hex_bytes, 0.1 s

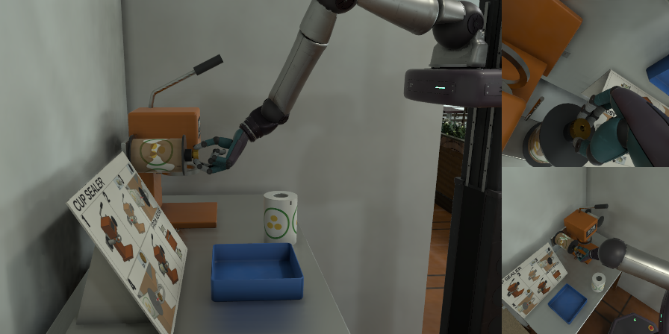R -139 239 1195, -100 0 -6, 1 98 -20, 22, tips 15 28 124, 24 67 125, 6 64 125, -10 43 56, -22 42 51. Base. Camera 476, 0 22 97, 100 0 0

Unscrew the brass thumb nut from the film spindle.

8028057F9800800800BE77FE7D88007FE81B80080D81B800800800800800800800800800800
